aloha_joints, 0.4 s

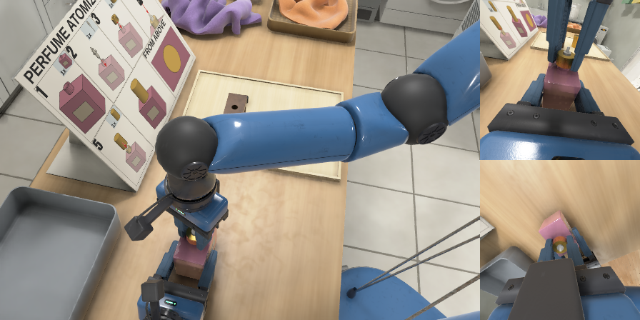R joints -34 38 62 0 -100 143, 552 104 93, 0 0 -100, -95 32 0, 27. L joints 15 27 39 72 -95 65, 551 121 44, 4 -97 -24, -100 -5 0, 56. Torso joints 758. Base. Camera 423 382 703, 13 -58 -80, -96 -29 5
[0.258, 0.476, 0.689, 1.264, -1.664, 1.128, 0.60, -0.595, 0.657, 1.091, 0.003, -1.747, 2.492, 0.29, 0.758, 0.000, 0.000, 0.000]

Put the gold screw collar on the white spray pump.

[0.258, 0.476, 0.690, 1.263, -1.663, 1.128, 0.54, -0.594, 0.658, 1.088, 0.003, -1.745, 2.530, 0.45, 0.758, 0.000, 0.000, 0.000]
